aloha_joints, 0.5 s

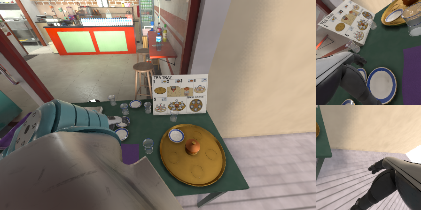R joints 4 31 -3 137 23 -95 24, 383 -277 211, 0 0 -100, 100 0 0, 96, tips 15 -12 123, 21 106 124, 4 106 125. L joints -50 27 47 102 74 -45 -37, 160 564 62, 0 0 -100, -99 -14 0, 96, tips 15 20 119, 21 -114 119, 4 -114 121. Torso joints 429. Base. Head 52 42. Camera 85 66 672, 46 59 -67, 79 -62 0
[-0.868, 0.475, 0.817, 1.779, 1.284, -0.784, -0.638, 1.00, 0.015, 0.020, 0.119, 0.021, -0.114, 0.119, 0.004, -0.114, 0.121, 0.063, 0.549, -0.049, 2.392, 0.404, -1.658, 0.424, 1.00, 0.015, -0.012, 0.123, 0.021, 0.106, 0.124, 0.004, 0.106, 0.125, 0.429, 0.000, 0.000, 0.000, 0.908, 0.733]

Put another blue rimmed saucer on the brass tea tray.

[-0.839, 0.477, 0.785, 1.732, 1.289, -0.765, -0.675, 1.00, 0.015, 0.020, 0.119, 0.021, -0.114, 0.119, 0.004, -0.114, 0.120, 0.063, 0.549, -0.049, 2.392, 0.404, -1.658, 0.424, 1.00, 0.015, -0.012, 0.123, 0.021, 0.106, 0.124, 0.004, 0.106, 0.125, 0.429, 0.000, 0.000, 0.000, 0.907, 0.733]
